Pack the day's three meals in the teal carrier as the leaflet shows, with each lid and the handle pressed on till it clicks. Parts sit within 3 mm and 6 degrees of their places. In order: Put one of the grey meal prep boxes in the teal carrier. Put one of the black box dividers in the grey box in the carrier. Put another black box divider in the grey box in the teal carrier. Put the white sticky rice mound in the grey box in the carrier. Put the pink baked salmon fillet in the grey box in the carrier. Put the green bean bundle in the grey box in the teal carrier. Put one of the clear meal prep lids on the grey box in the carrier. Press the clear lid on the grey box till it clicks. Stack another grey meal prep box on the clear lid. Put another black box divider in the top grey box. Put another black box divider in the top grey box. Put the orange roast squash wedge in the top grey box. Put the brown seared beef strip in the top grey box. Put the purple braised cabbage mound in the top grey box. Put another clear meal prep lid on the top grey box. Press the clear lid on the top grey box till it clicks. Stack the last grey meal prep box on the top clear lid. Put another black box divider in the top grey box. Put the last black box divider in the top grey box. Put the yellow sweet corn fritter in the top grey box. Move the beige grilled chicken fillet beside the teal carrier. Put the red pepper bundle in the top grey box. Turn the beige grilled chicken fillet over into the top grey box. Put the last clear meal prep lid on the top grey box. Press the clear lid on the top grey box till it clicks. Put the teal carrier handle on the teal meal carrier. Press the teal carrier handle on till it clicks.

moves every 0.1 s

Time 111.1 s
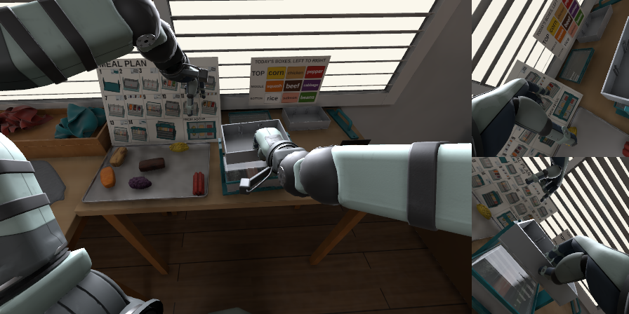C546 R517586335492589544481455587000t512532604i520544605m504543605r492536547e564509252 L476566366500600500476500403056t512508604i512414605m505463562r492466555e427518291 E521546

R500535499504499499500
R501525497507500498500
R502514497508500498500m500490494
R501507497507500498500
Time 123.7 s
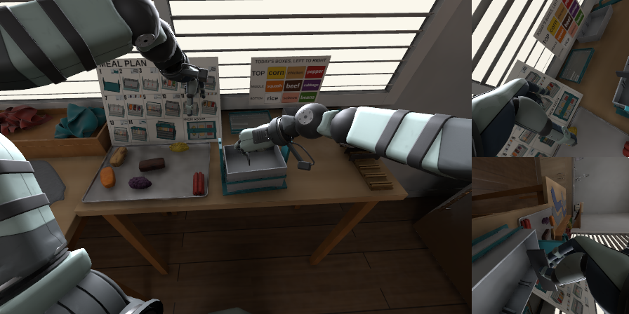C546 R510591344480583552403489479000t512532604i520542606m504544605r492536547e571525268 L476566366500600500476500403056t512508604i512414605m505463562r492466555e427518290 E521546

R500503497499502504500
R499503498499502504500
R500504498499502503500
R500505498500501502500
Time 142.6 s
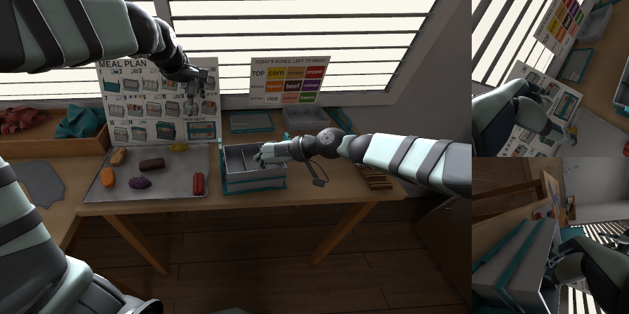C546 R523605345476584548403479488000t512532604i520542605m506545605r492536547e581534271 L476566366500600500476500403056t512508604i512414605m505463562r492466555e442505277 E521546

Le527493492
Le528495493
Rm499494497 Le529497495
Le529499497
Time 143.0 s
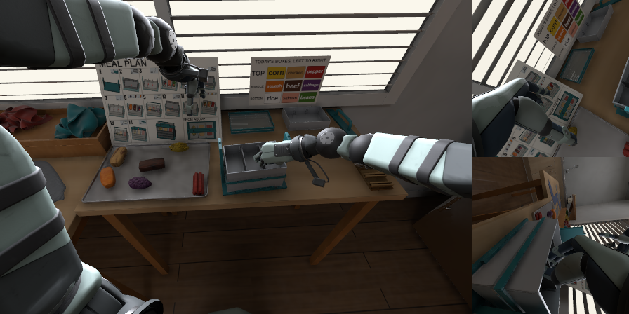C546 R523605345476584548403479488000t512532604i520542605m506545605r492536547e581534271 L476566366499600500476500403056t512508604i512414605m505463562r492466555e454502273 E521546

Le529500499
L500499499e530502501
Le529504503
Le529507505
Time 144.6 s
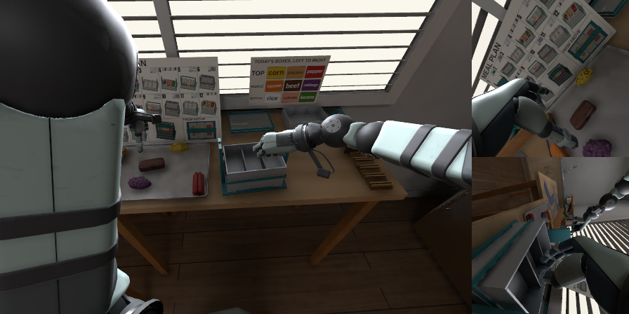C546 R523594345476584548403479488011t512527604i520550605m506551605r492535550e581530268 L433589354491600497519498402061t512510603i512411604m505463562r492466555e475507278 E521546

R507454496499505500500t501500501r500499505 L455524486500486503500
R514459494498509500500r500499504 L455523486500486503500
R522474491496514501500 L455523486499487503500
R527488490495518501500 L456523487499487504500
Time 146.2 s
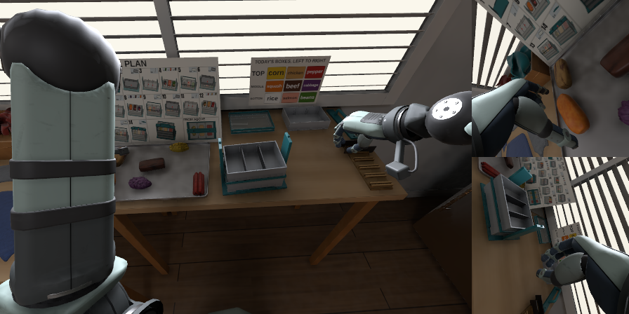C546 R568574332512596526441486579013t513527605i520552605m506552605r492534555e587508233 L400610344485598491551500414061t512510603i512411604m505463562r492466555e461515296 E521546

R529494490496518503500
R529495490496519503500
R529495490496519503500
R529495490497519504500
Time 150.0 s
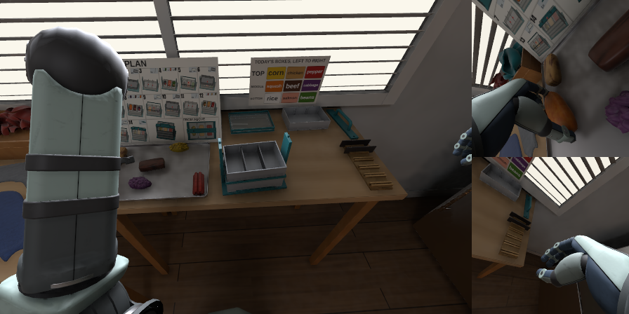C546 R617567317500600500543500590013t513527605i520552605m506552605r492534555e587506225 L400618344485598491552500414052t512504605i513417606m505463559r492466553e459520301 E521546

L500500499500500500500r500500498
L500498499m500500497r500500498
L500489499
L503479500t500486502m500500497r500500498
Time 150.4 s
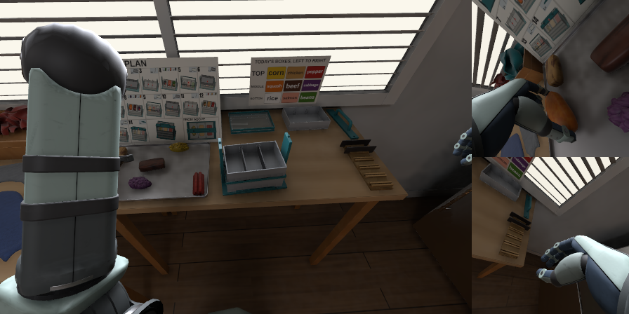C546 R617567317500600500543500590013t513527605i520552605m506552605r492534555e587506225 L401616344485598491552500414052t513504605i513417606m505463556r492466550e460519300 E521546

L519473506500502500500e522490486
L536472512500504500500i500513502m500500498r500500498
L546473515500505500500
L548475516500505500500
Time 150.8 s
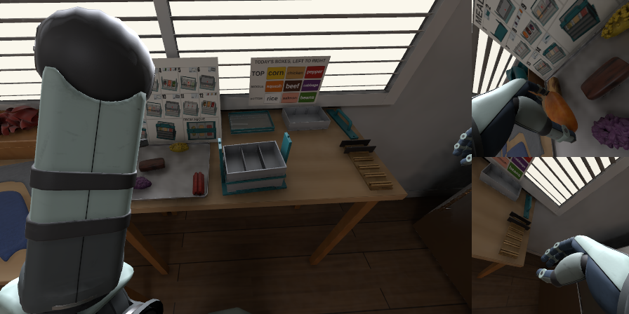C546 R617567317500600500543500590013t513527605i520552605m506552605r492534555e587506225 L416604350484598492547500412052t513504605i513417606m505463554r492466548e471515293 E521546

L547475516500505500500m500499499r500499499
L546475515500505500500
L547475513500506500500e521496478
L549475511500506500500e510491476
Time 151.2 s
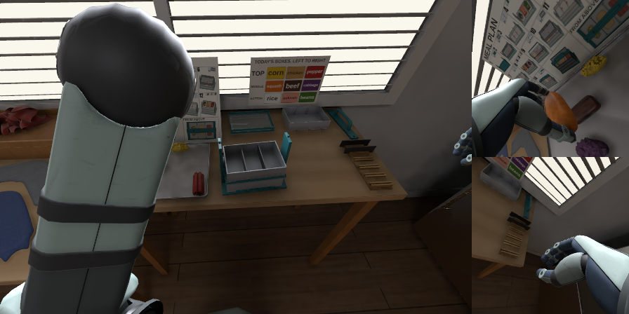C546 R617567317500600500543500590013t513527605i520552605m506552605r492534555e587506225 L436594356483598493539500408052t513504605i513417606m505462553r492465548e483513284 E521546

L549475507500505499500r500499499e500487475
L548475503500505499500e496486476
L548474500500506500500e494488476
L549474497500506500500e493489479
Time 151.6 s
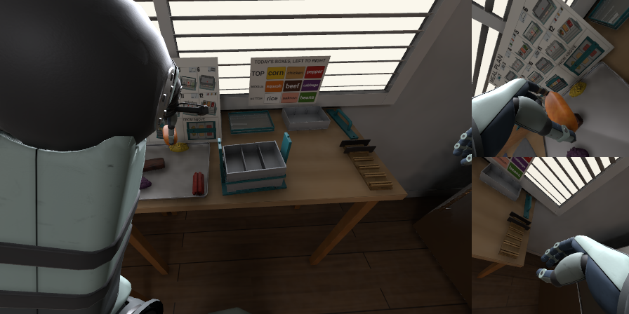C546 R617567317500600500543500590013t513527605i520552605m506552605r492534555e587506225 L457583358483598494531500405052t513504605i513417606m505462553r492464547e483507273 E521546

L549475493500505500500e492490480
L549476489500505500500e491492483
L548477487500505499500e491494486
L548479485500505499500e493495489
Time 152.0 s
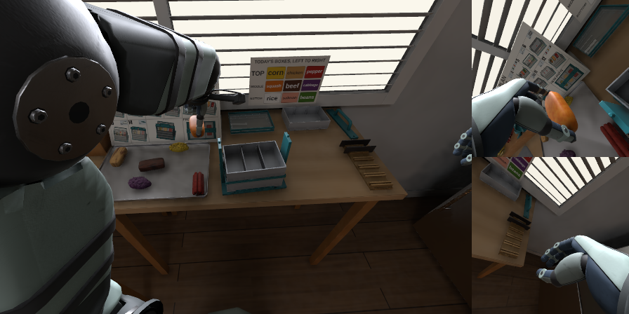C546 R617567317500600500543500590013t513527605i520552605m506552605r492534555e587506225 L479573354483598496524500403052t513504605i513417606m505462553r492464547e479503264 E521546

L547488484500506500500e496497496
L546499484500506500500e498500503
L540515486500504500500e498503514
L531530489499503500500e498506524
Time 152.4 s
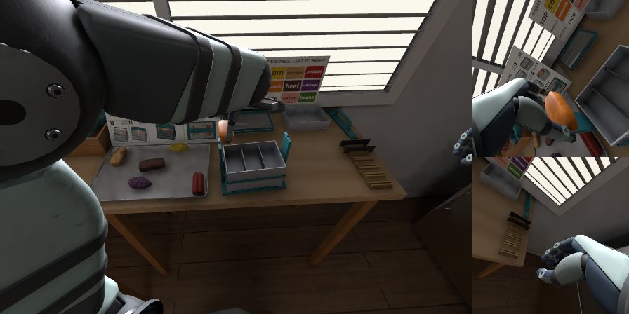C545 R617567317500600500543500590013t513527605i520552605m506552605r492534555e587506225 L498575348482598497517500402052t513504605i513417606m505462553r492464547e477503265 E521546

L518540493e501508527
L509542496500501499500e506509524
L503537497
L500528498
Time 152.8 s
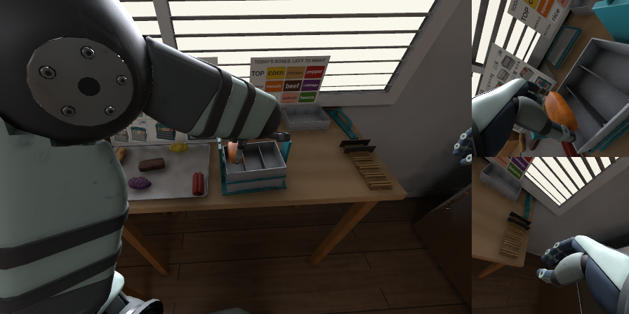C546 R617567317500600500543500590013t513527605i520552605m506552605r492534555e587506225 L502592347483598497516500401052t513504605i513417606m505462553r492464547e479506274 E521546

L499515499500501500500
L499505499
hold
hold
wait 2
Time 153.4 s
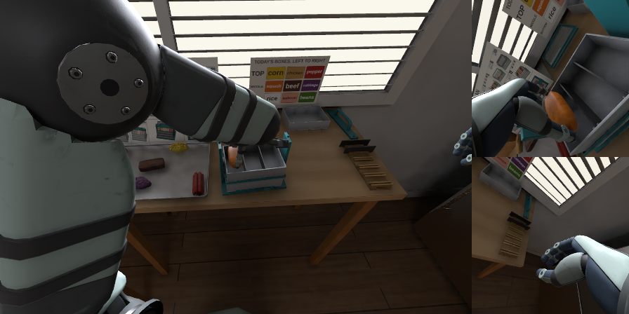C546 R617567317500600500543500590013t513527605i520552605m506552605r492534555e587506225 L502595347483598497515500401052t513504605i513417606m505462553r492464547e480507276 E521546

L498499500
L497499500
hold
hold
hold
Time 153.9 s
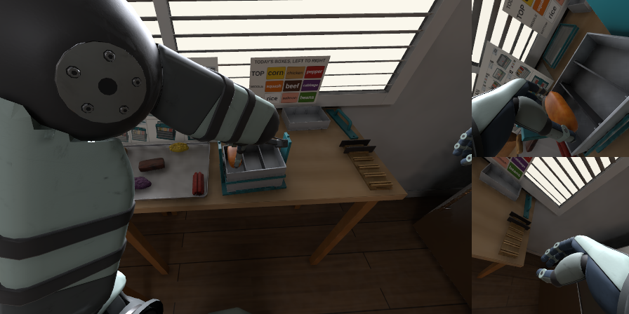C546 R617567317500600500543500590013t513527605i520552605m506552605r492534555e587506225 L502595347483598497515500401052t513504605i513417606m505462553r492464547e480507276 E521546

L498507500
L497515501500499500500
L498519500
L499519500
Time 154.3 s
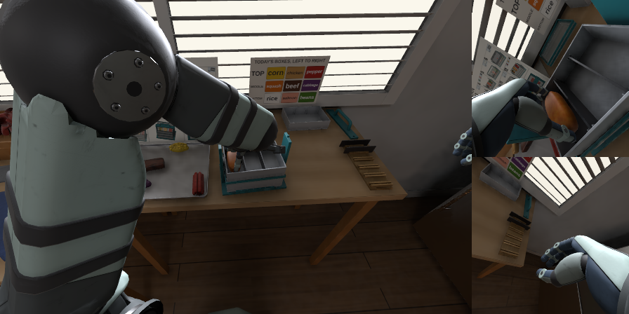C546 R617567317500600500543500590013t513527605i520552605m506552605r492534555e587506225 L501601347483598497516500401052t513504605i513417606m505462553r492464547e481509279 E521546

L499516499
L499512499
L499506499
hold
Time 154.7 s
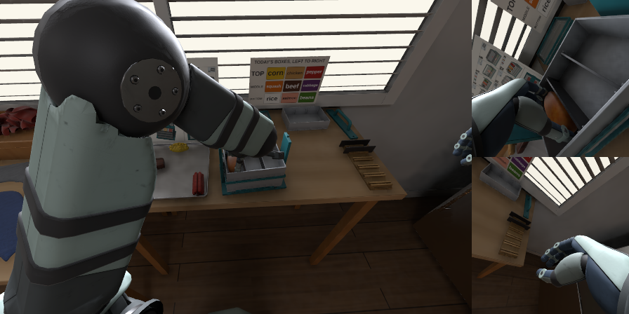C545 R617567317500600500543500590013t513527605i520552605m506552605r492534555e587506225 L501604348483598497516500401052t512504605i512417605m505462553r492464547e483511281 E521546

Lt502485502i501512502
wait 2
L499502498
L499501498
hold
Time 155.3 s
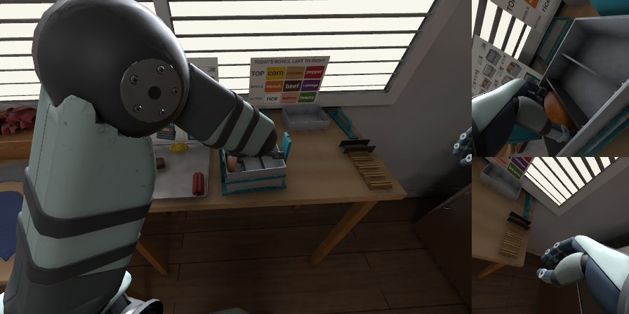C545 R617567317500600500543500590013t513527605i520552605m506552605r492534555e587506225 L501604347483598497516500401052t512504605i512416605m505462553r492464547e483511281 E521546

L499503498500500500500
hold
Lt501489502i500510502
L499502499t500497501i500503501
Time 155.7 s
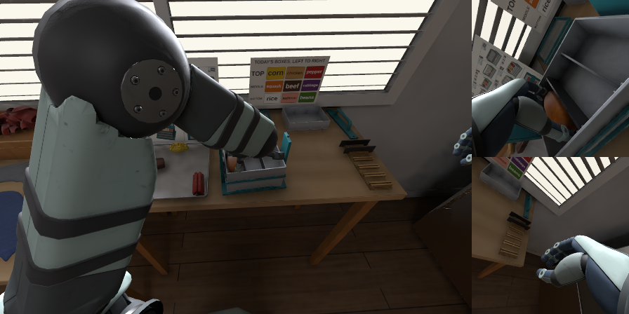C545 R617567317500600500543500590013t513527605i520552605m506552605r492534555e587506225 L502604347483598497516500401052t512504605i512415605m505462553r492464547e483511281 E521546

Lt500501500i500501500
L499501499i501500500
L499499499t501500500
L499490499t500501500i500499500
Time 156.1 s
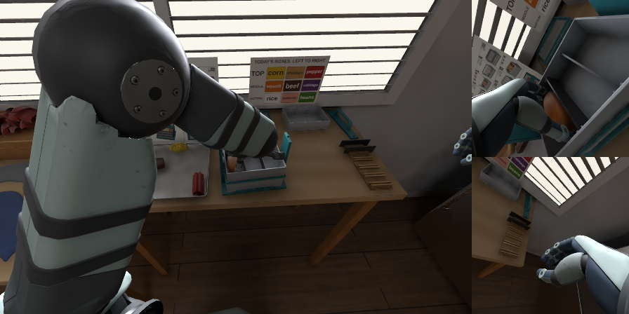C546 R617567317500600500543500590013t513527605i520552605m506552605r492534555e587506225 L502604347482598497516500401055t512506605i513414605m505462553r492464547e483511281 E521546

L499480499t501501500i500499500
L499470499m500500501r500500501
L499463499t500501500m500501504r500501504
L498454500t500502500m500502506
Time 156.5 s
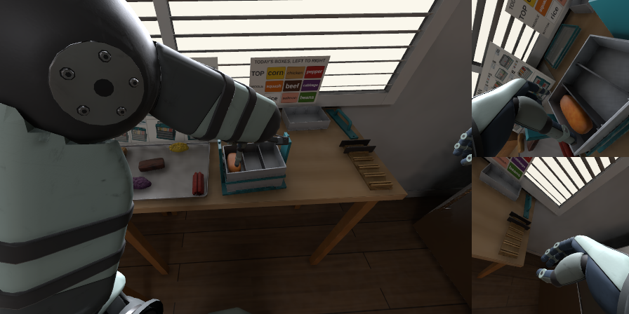C546 R617567317500600500543500590013t513527605i520552605m506552605r492534555e587506225 L502591347483598497516500401056t512507604i512413605m505463555r492465549e480507275 E521546

L495451500500502500500t500502499i500499500m500501506r500501505
L485459501499508499500t500503499i500498499m500500505r500501505
L475475503499514499500
L468494505499517498500m500500502
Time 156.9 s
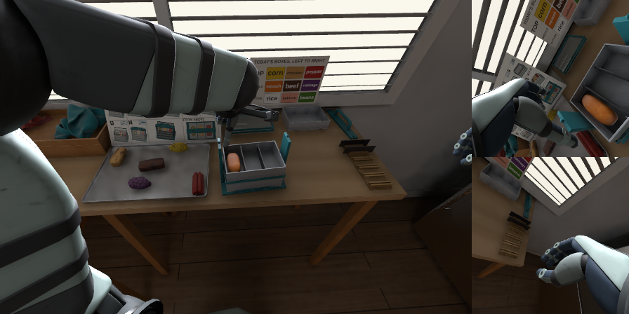C545 R617567317500600500543500590013t513527605i520552605m506552605r492534555e587506225 L494576348483599499502499400058t512510603i512414605m505464561r492466554e470502268 E521546

L466508505499519498500r500500501
L467515504499519498500m500500501e447502516
L468515504499519499500e436510523
L467515504499519499500e429520525
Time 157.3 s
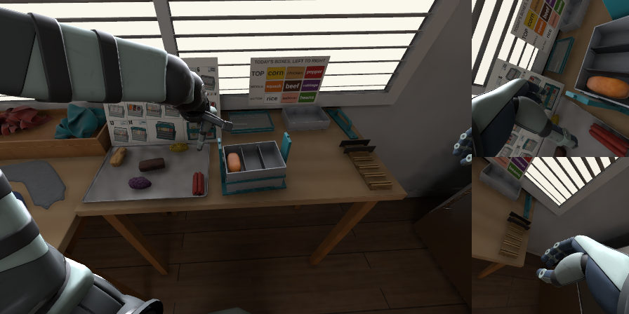C546 R617567317500600500543500590013t513527605i520552605m506552605r492534555e587506225 L481582350486599502474498404058t512510603i512415605m505464562r492466555e447502273 E521546

L466515505499519498500e428529523
L466514505499519498500e430538520
L466515504499519499500e434546518
L467515504499520499500e441552514
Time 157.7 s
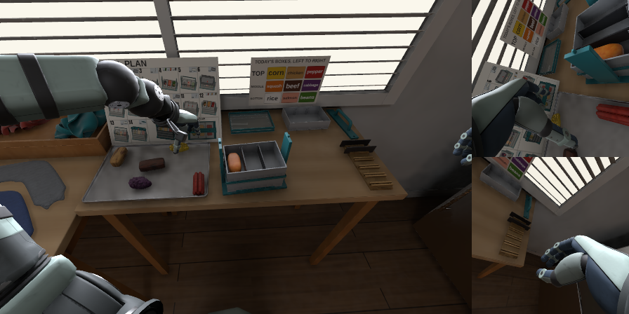C546 R617567317500600500543500590013t513527605i520552605m506552605r492534555e587506225 L467589352489599504448498415058t512510603i512415605m505464562r492466555e417518281 E521546

L468515504499520499500e450554510
L468515504499519499500e461552506
L468515504499519499500e471547503
L468514503499519499500e479539501
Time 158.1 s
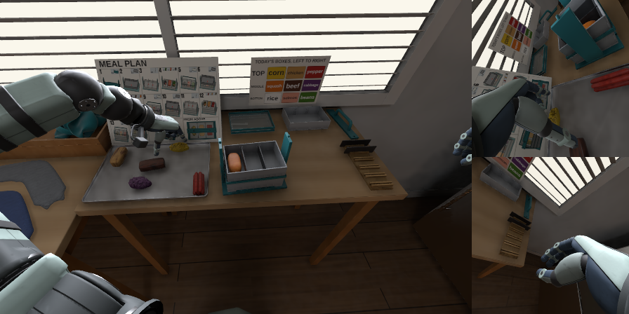C546 R617566317500600500543500590013t513527605i520552605m506552605r492534555e588506225 L453595354493600505426498433058t512510603i512415605m505464562r492466555e398540283 E521546

L468514503499519499500e486532502
L468514504499519499500e492525504
L468514505499519499500e497518506
L468514505499520499500e502508508
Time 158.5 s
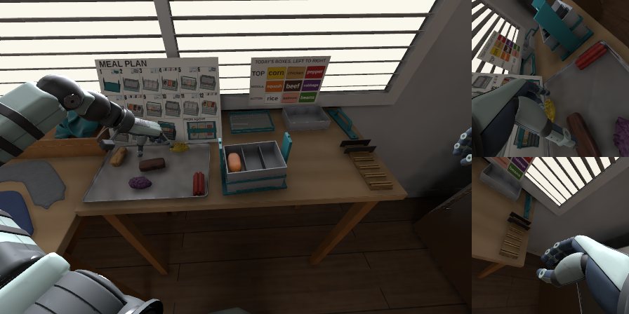C546 R617567317500600500543500590013t513527605i520552605m506552605r492534555e588506225 L439602357497600505410499456058t512510603i512415605m505464562r492466555e394552284 E521546

L470515504500519499500e505503510
L479515502500513499500e505502509
L488515500500507500500e504503507
L496509499500503501500
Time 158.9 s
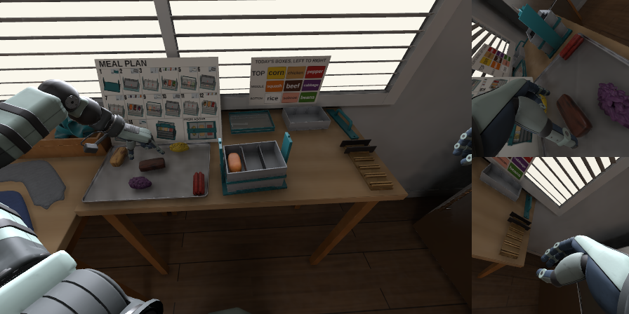C546 R617566317500600500543500590013t513527605i520552605m506552605r492534555e588506225 L431609358499600505404500472058t512510603i512415605m505464562r492466555e395554287 E521546

hold
hold
L500499499500500500500
L500499499
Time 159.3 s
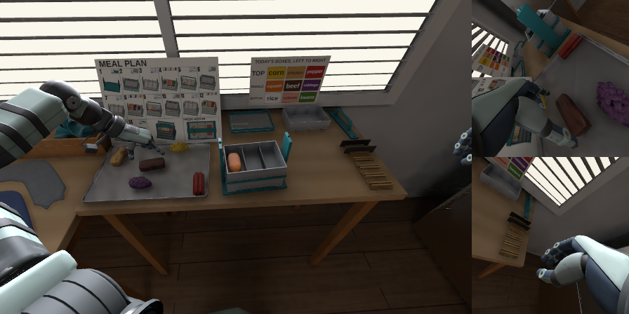C546 R617566317500600500543500590013t513527605i520552605m506552605r492534555e587506225 L431609358498600505404500473058t512510603i512415605m505464562r492466555e395554287 E521546

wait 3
L501499498
L502498497
hold
hold
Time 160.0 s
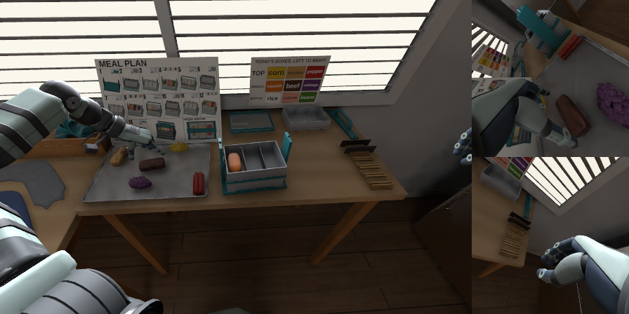C546 R617566317500600500543500590013t513527605i520552605m506552605r492534555e587506225 L431609357498600505404500473058t512510603i512415605m505464562r492466555e395554287 E521546

L501499499
hold
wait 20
L501508498500501500500
L501517498
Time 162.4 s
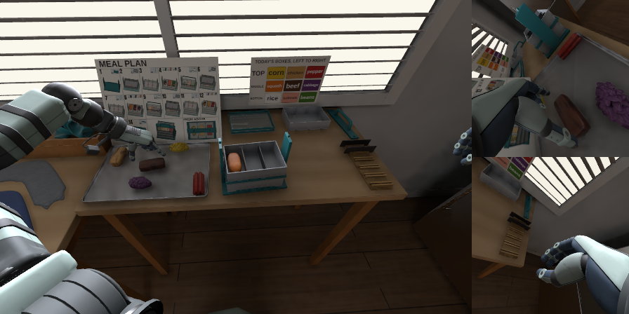C546 R617566317500600500543500590013t513527605i520552605m506552605r492534555e587506225 L432611357498600505404500473058t512510603i512415605m505464562r492466555e395554287 E521546

L500520499
L500516499t500494501i500502500
L500510499t500491501i500505500
L501504499i500504500
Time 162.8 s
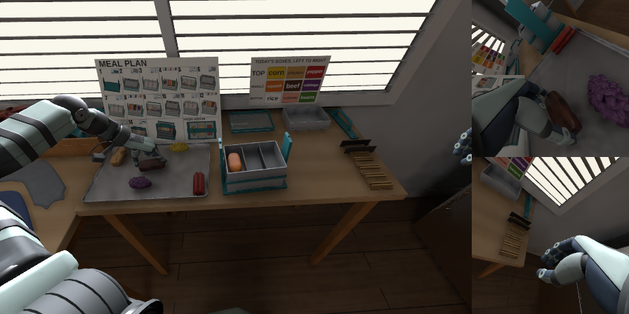C546 R617566317500600500543500590013t513527605i520552605m506552605r492534555e587506225 L432617358499600505404500474054t512507604i512418606m505464562r492466555e395557288 E521546

Lt500495501i501500500
L500501498t500490502i500505501m500500499r500500499
Lt500485503i500510502m500500497r500500497
Lt500484503i500511502
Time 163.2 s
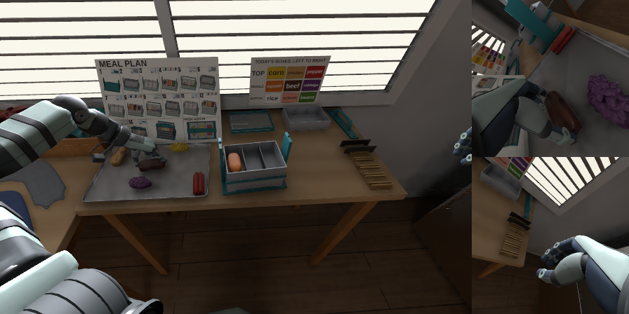C546 R617566317500600500543500590013t513527605i520552605m506552605r492534555e587506225 L432617358499600505404500474053t512506604i512418606m505464560r492466553e395557288 E521546

Lm500500497
Lt501484502m500500497r500500498
L500500499r500500498
L500491499
